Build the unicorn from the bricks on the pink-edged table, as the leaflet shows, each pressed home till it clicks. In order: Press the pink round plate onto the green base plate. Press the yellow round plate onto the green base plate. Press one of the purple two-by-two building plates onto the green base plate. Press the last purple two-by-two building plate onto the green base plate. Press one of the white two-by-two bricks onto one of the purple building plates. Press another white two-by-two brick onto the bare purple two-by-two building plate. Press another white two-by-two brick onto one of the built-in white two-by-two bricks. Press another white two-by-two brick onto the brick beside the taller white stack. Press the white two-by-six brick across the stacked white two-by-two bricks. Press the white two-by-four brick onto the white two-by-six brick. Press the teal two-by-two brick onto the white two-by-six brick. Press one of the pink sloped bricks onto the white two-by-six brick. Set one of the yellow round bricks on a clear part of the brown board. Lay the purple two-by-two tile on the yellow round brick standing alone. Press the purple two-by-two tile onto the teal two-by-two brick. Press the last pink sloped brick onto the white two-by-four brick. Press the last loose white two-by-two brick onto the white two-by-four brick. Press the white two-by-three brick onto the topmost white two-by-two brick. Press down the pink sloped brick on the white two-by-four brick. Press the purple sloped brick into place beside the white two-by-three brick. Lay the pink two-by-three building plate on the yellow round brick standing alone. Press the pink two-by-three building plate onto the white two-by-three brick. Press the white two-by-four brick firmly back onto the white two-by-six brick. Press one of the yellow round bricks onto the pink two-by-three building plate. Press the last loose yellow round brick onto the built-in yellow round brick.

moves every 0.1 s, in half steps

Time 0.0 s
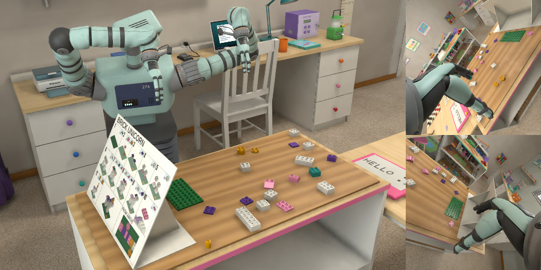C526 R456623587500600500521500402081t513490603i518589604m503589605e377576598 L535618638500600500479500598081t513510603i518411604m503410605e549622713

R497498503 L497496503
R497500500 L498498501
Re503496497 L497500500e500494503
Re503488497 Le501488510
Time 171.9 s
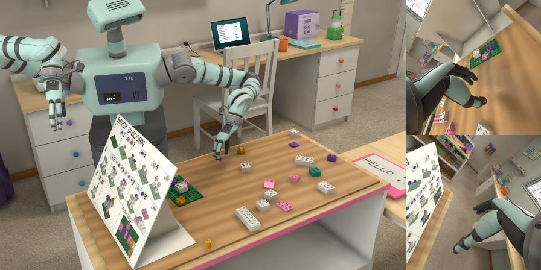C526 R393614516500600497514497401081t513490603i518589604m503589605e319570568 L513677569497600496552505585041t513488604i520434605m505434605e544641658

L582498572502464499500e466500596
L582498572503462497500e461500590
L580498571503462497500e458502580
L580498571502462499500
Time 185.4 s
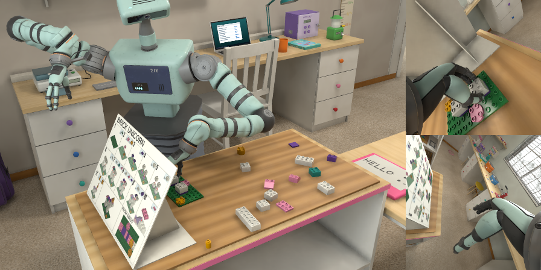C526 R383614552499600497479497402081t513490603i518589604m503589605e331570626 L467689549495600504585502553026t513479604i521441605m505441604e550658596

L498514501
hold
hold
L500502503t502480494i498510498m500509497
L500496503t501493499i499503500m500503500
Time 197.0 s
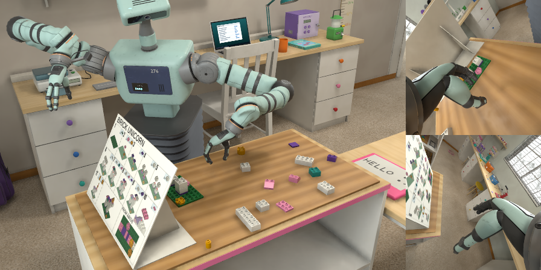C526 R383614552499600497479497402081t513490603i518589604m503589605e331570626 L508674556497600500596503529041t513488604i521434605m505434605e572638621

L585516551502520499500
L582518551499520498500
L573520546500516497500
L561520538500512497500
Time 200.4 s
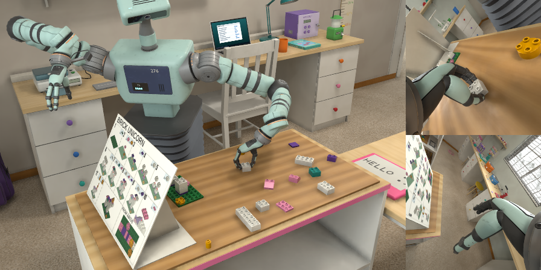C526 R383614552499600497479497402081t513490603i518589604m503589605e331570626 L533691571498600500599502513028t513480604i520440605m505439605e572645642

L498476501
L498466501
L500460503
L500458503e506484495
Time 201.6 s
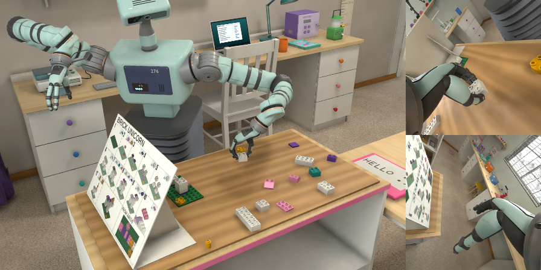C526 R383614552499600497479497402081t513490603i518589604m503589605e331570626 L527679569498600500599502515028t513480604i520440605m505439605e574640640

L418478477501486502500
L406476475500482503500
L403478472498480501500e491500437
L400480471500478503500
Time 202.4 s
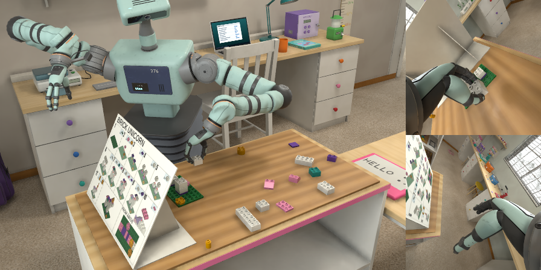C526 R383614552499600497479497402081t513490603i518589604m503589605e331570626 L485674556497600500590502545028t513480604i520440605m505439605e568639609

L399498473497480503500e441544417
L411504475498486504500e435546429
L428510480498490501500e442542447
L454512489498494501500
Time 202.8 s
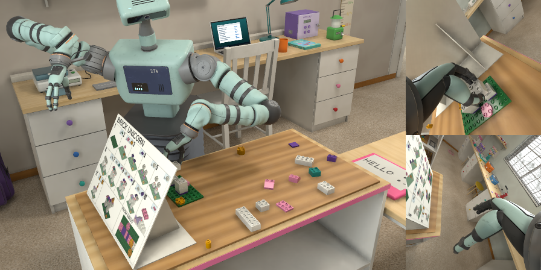C526 R383614552499600497479497402081t513490603i518589604m503589605e331570626 L468676550496600499585503553028t513480604i520440605m505439605e555648594

L479514497
L493508501
hold
L498498501
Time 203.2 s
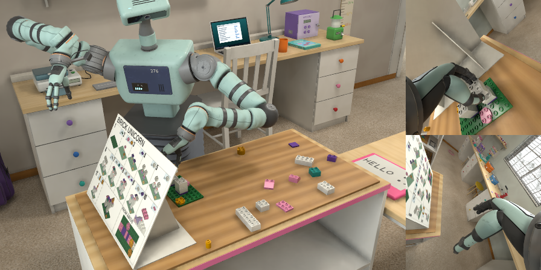C526 R383614552499600497479497402081t513490603i518589604m503589605e331570626 L466678550496600499584504554028t513480604i520440605m505439605e553651593

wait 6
L501498502
hold
hold
hold
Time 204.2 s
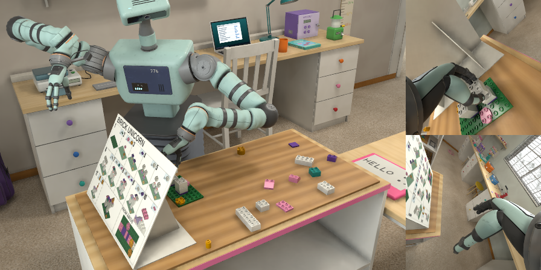C526 R383614552499600497479497402081t513490603i518589604m503589605e331570626 L466678550496600499584504554028t513480604i520440605m505439605e553651593

L503504500
L503512500499498498500
L500514500
L500514500
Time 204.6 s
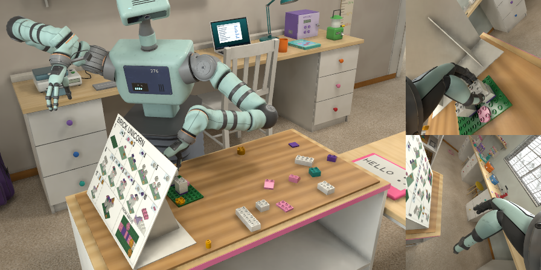C526 R383614552499600497479497402081t513490603i518589604m503589605e331570626 L467681549496600498584504554028t513480604i520440605m505439605e552652594

L500510503
L500504503
hold
L500500503
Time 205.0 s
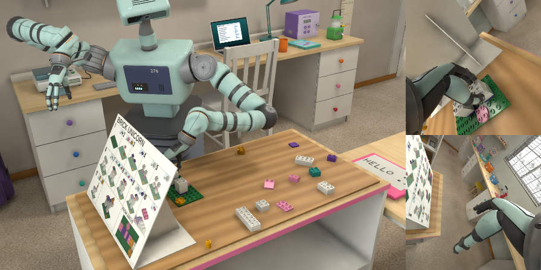C526 R383614552499600497479497402081t513490603i518589604m503589605e331570626 L467682550496600498584504554028t513480604i520440605m505439605e552653595

hold
hold
L500494500
L500488500
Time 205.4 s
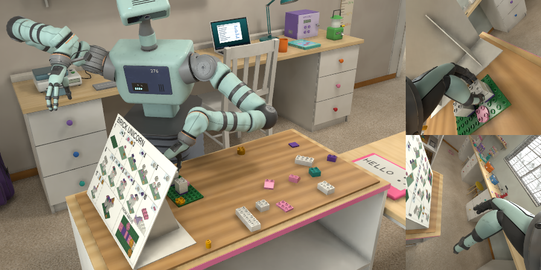C526 R383614552499600497479497402081t513490603i518589604m503589605e331570626 L467682549496600499584504554028t513480604i520440605m505439605e552653594

L500488503
L498494504499502498500
L498502504
L498508501
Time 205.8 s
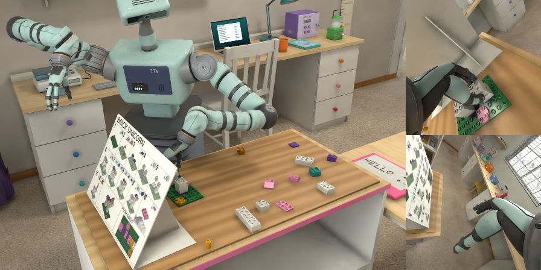C526 R383614552499600497479497402081t513490603i518589604m503589605e331570626 L466682550497600498584504554028t513480604i520440605m505439605e552653594

L498506501
hold
L501500502
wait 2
Lt501492499i500505499m500504499
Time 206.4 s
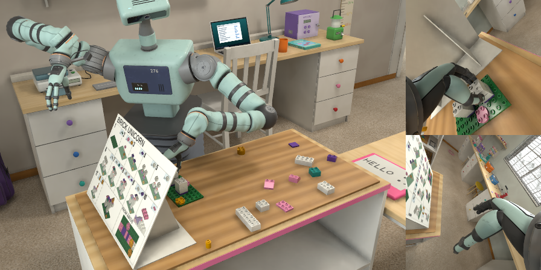C526 R383614552499600497479497402081t513490603i518589604m503589605e331570626 L466682550497600498584504554028t512480604i520440605m505440605e552653594

L500502503t502484496i500509498m500508497
L500506503t503475492i499513496m499512495
L501508502
L501512502t503474491i498513496m499512496
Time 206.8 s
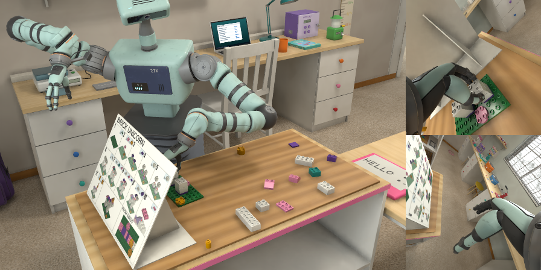C526 R383614552499600497479497402081t513490603i518589604m503589605e331570626 L466683550497600498584504553026t513480604i520441605m505441604e552654595

L501514502
L501512502
hold
hold
L501502502t502487497i500507499m500506499
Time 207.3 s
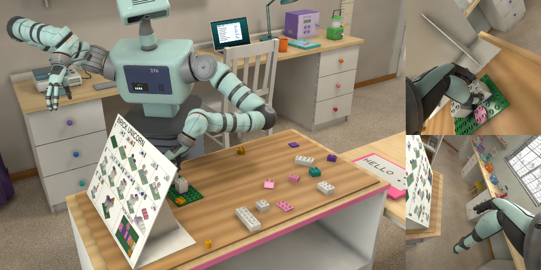C526 R383614552499600497479497402081t513490603i518589604m503589605e331570625 L466684550497600498584504553026t512479604i519441605m504441604e552654595

L501496502t500500499i500501500m500501500
L501494502t500501500i500499500m500499500
L500490503t500501500i500499500m500499500
L500482503t500501500i500498500m500498500
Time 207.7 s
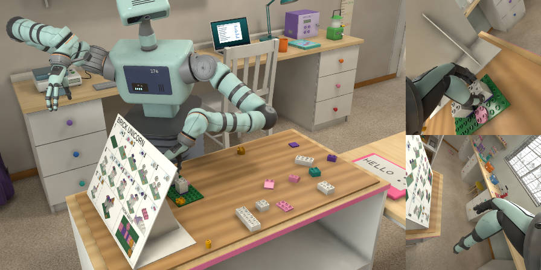C526 R383615552499600497479497402081t513490603i518589604m503589605e331570626 L466683550497600498584504554030t512482604i520439605m504439605e552653594

L500474503t500502500i500497500m500497500
L500466503t500508500i500493500m500494500
L500460503t500507500i500495500e498484486
L501464502m501497500
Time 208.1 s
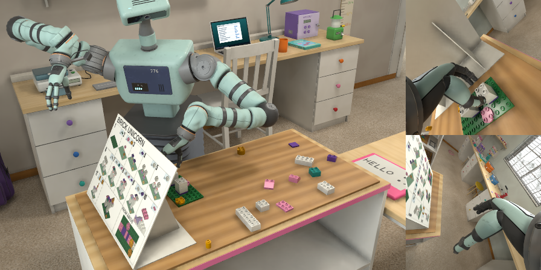C526 R383614552499600497479497402081t513490603i518589604m503589605e331570626 L466677550497600498584504554039t512486604i520435605m505435605e553650592

L500476503i500499500
L498486501
hold
L501496502
hold
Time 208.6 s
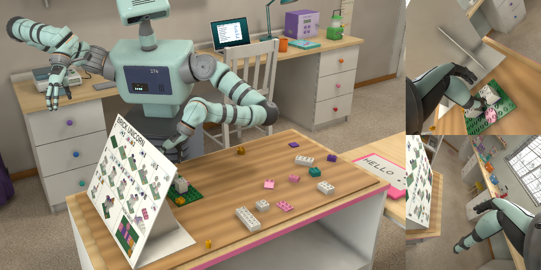C526 R383614552499600497479497402081t513490603i518589604m503589605e331570626 L466673550497600498584504554044t512489604i520433605m505433605e553648591

hold
R500502503 L500496503
R498510501e497520490 Le498504491
R498516501e493534485 Le501508486
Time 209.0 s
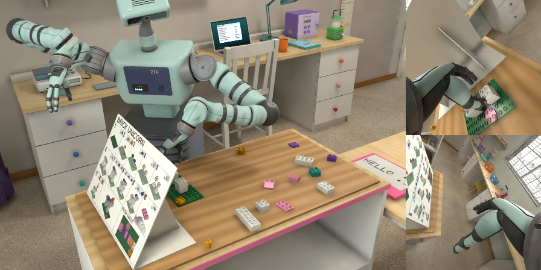C526 R383616552499600497479497402081t513490603i518589604m503589605e331571625 L467673550497600498584504554044t512489604i520433605m505433605e553648591

R499522498e491540484 L500496500e503510482
R499526498e493542485 Le503510479
R500530503e491548484 L500494503e503510476
R500532503502500499500e490552482 Le502512475
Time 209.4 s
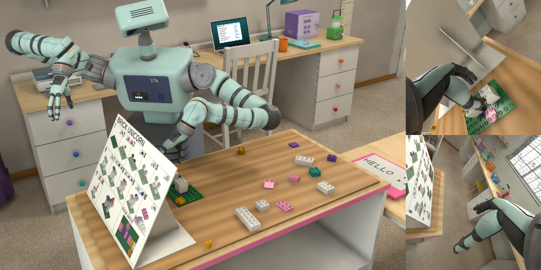C526 R383622551499600497479497402081t513490603i518589604m503589605e329581622 L467673550497600498584504554044t512489604i520433605m505433605e554650586

R500536503e492554481 Le504512473
R500538503e490558479 Le502512472
R500536503e490560479 Le502512472
R500536503e492558481 Le501512473
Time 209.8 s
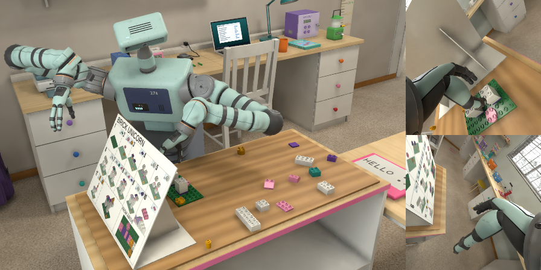C526 R383633551500600498479498402081t513490603i518589604m503589605e326593619 L466673550497600498584504554044t512489604i520433605m505433605e555652581

R500534503e493556480 Le501512473
R500530503e493554480 L500498503e501512476
R501526504e493550480 Le499512480
R501522504e496542483 Le499510483
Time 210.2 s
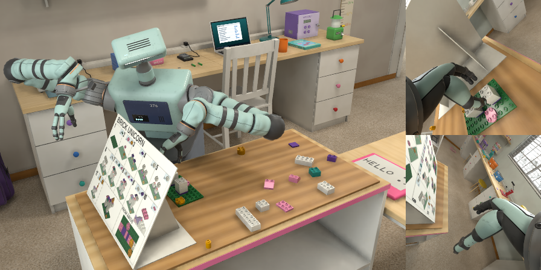C526 R383640551500600498479498402081t513490603i518589604m503589605e324605615 L466673550497600498584504554044t512489604i520433605m505433605e556654576

R501516504498500501500e496534485 L500498503e498510486
R501510504e497528487 Le498510488
R500504506e498518491 L501500502
Re499510493 L501500502
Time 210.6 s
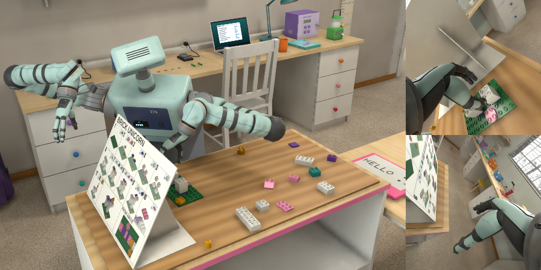C526 R383642552499600497479497402081t513490603i518589604m503589605e324611613 L466673550497600498584504554044t512489604i520433605m505433605e556655574

hold
L500498503
hold
hold
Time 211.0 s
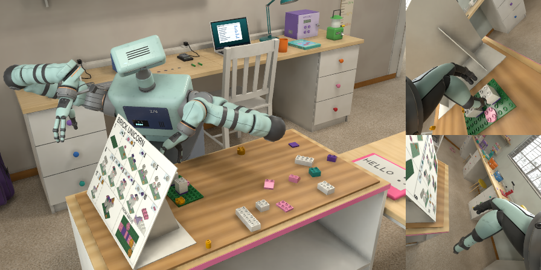C526 R383642552499600497479497402081t513490603i518589604m503589605e324611613 L466673550497600498584504554044t512489604i520433605m505433605e556655574

L511498491t501499500
L526496478t501494500i500502500m500502500
L547496460500502500500t501498500i500501500m500501500
L563496444500504500500t500495500i500502500m500502500e515520527
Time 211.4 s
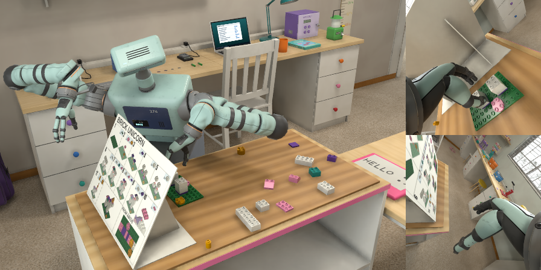C526 R383642552499600497479497402081t513490603i518589604m503589605e324611613 L474673543496600498585504553039t513486604i520434605m505434605e559655578

L571496435502506499500t500502500i501500500m500499500e511526519
L574496433500506497500i501500500m500499500e505522512
L575498434499506498500i500499500m500499500e504520507
R500496503 L577500433499506498500e497516500
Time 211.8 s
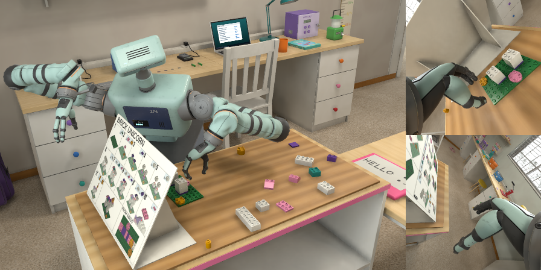C526 R383642552499600497479497402081t513490603i518589604m503589605e323611613 L490673528496600499588504548041t513487604i520434605m505433605e561660583

L576504431499506498500e492516491
L574504433499506498500e487512485
L574510435499506496500e484512477
L572512434499506496500
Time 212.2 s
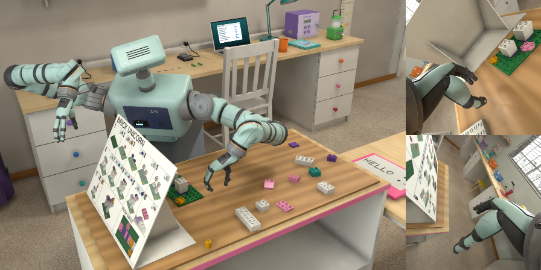C526 R383642552499600497479497402081t513490603i518589604m503589605e324611613 L507675513497600500590503544042t513488604i520434605m505433605e560663580

L571516435499506498500
L571516435499506498500
L563518444
L551516455497502497500
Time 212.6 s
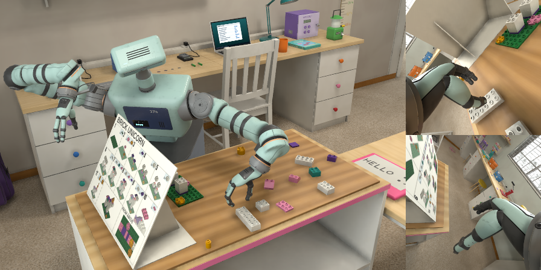C526 R383642552499600497479497402081t513490603i518589604m503589605e324611613 L522679499496600500591503540042t513488604i520434605m505433605e555663574

L532514470
L516510484
L506504495
hold
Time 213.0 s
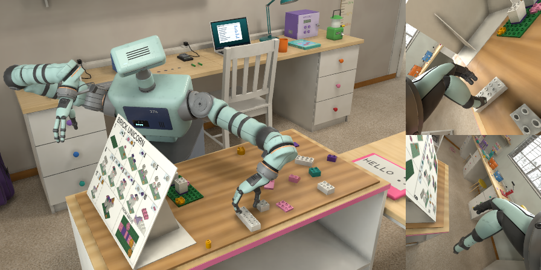C526 R383642552499600497479497402081t513490603i518589604m503589605e324611613 L526682496497600500592503540042t513488604i520434605m505433605e552663571

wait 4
L497496503
hold
hold
hold
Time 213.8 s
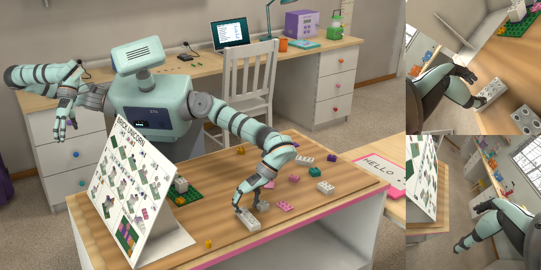C526 R383642552499600497479497402081t513490603i518589604m503589605e324611613 L525681496497600499592503540042t513488604i520434605m505433605e552663571

L500508503
L503520503
L504530505
L504536505
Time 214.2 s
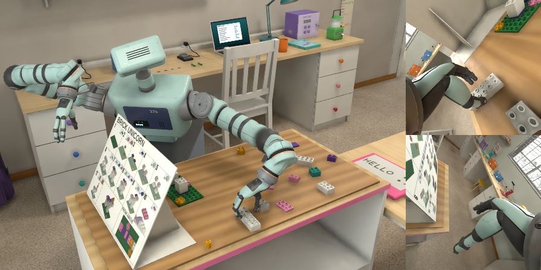C526 R383642552499600497479497402081t513490603i518589604m503589605e324611613 L526687496497600499592503540042t513488604i520434605m505433605e552666572

L501528504
L498514504
L497504503
hold
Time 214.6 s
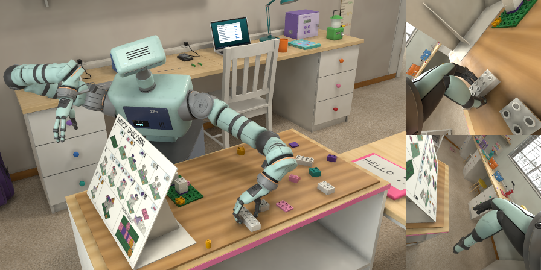C526 R383642552499600497479497402081t513490603i518589604m503589605e324611613 L526691496497600499592503540042t513488604i520434605m505433605e552669573

hold
L500496503t500497500i500503500m500503500
Lt500491500i500508500m500508500
Lt500498500i500501500m500501500
Lt500494500i500502500m500502500
